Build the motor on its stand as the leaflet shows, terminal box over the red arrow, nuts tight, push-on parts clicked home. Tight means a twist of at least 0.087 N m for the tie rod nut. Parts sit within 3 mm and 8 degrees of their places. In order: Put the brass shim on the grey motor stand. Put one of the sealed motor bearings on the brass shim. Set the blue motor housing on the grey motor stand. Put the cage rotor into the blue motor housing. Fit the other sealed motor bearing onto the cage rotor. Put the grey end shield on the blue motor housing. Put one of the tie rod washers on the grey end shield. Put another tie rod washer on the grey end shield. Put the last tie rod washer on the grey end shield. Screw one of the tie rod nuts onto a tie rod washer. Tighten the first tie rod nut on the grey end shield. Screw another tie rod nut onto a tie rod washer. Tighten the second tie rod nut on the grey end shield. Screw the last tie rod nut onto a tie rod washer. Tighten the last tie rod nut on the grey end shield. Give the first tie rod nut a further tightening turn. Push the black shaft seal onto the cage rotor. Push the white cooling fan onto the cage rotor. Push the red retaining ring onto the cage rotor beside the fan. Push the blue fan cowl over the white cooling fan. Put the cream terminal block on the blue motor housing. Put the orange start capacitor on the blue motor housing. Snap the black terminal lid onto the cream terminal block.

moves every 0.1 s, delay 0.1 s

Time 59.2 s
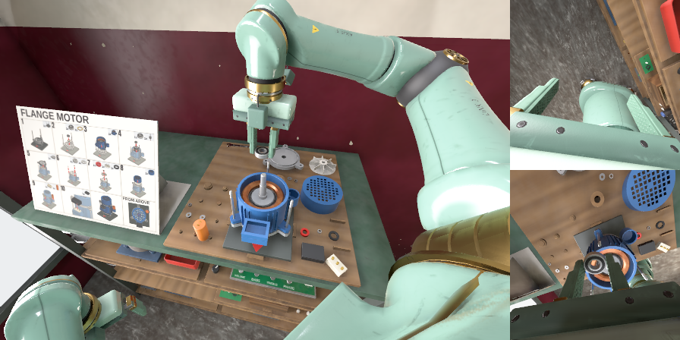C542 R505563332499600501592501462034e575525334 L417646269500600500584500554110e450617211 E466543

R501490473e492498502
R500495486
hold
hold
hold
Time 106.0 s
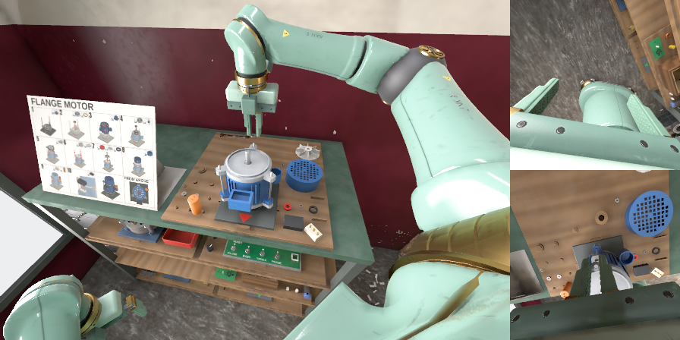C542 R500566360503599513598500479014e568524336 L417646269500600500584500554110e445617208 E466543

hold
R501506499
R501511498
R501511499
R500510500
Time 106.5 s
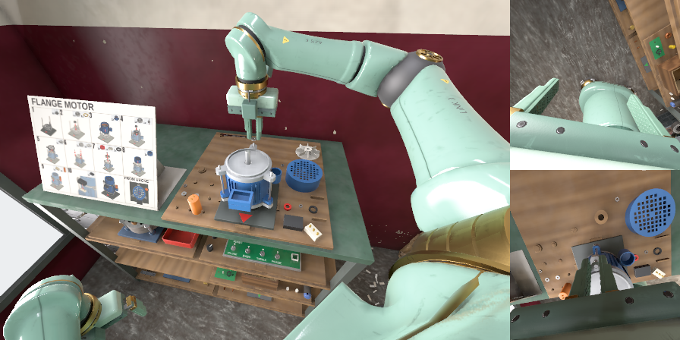C542 R501569360503599513598500479014e568526336 L417646269500600500584500554110e445617208 E466543

R500508499
R501507499
R501505500
R500504500
hold
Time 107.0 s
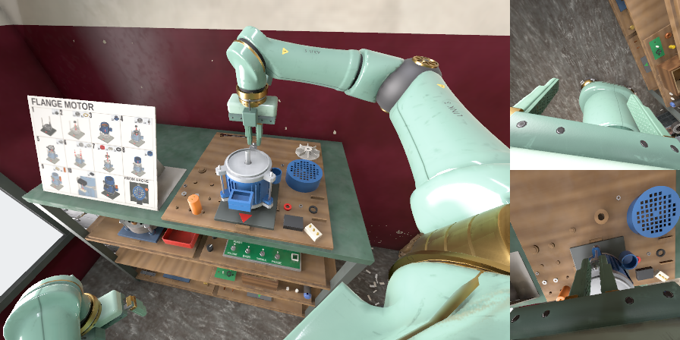C542 R501573360503599513598500479014e569528336 L417646269500600500584500554110e445617208 E466543

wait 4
R501500499
hold
R501500500
hold
hold
R501500500500500500514
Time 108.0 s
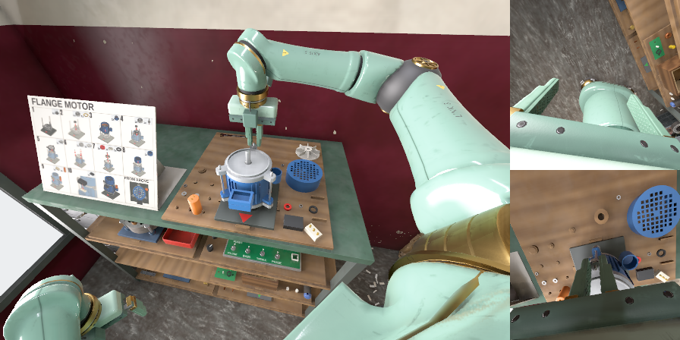C542 R501574360503599513598500479014e569529336 L417646269500600500584500554110e445617208 E466543

R501500500500500500510
hold
hold
R500496499
R500489499
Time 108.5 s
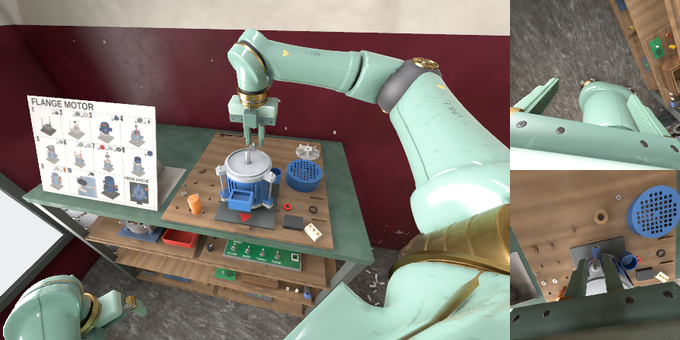C542 R501574360503599513598500479024e569529336 L417646268500600500584500554110e445617208 E466543

R500481499
R500475500
R500477500
R500482499
R500489499
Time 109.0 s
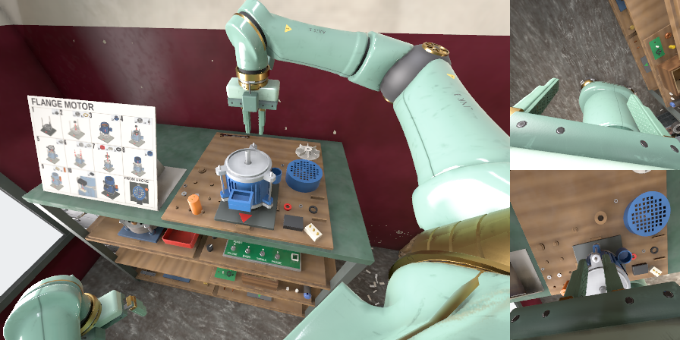C542 R501563360503599513598500479024e568523335 L417646269500600500584500554110e445617208 E466543

hold
R500499500
hold
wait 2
Re502488496
Re501480494
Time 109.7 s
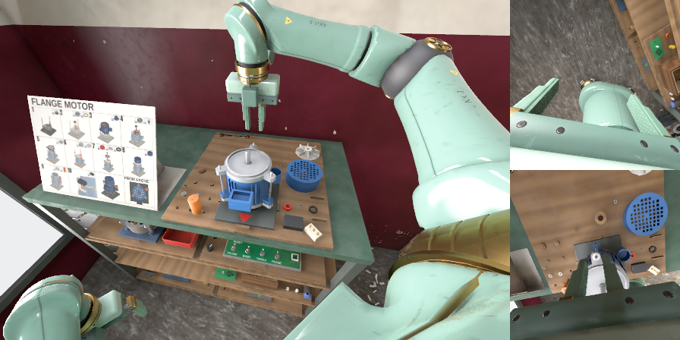C542 R501562360503599513598500479024e568522335 L417646268500600500584500554110e445617208 E466543

Re500478493
Re501478492
Re500477491
Re498478491
Re498480491
